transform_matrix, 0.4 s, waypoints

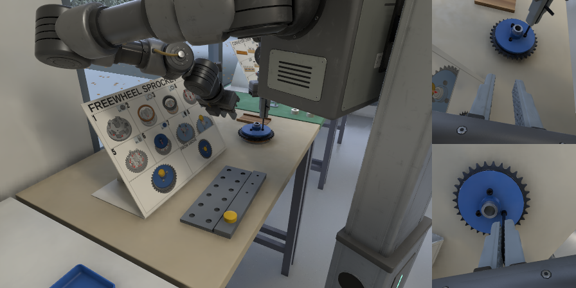R 393 -147 980, 0 0 -100, -43 -90 -1, 5. L 374 38 1030, 24 -66 -71, -94 -34 0, 24. Base. Camera -264 600 1358, 70 -56 -45, -63 -78 0
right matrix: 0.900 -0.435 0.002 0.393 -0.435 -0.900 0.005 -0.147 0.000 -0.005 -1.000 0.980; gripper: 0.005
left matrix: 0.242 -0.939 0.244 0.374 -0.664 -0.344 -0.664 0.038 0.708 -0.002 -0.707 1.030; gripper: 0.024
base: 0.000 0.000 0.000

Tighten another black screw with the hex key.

right matrix: 0.888 -0.460 0.002 0.393 -0.460 -0.888 0.006 -0.147 -0.001 -0.006 -1.000 0.976; gripper: 0.000
left matrix: 0.242 -0.939 0.244 0.374 -0.664 -0.344 -0.664 0.038 0.707 -0.002 -0.707 1.030
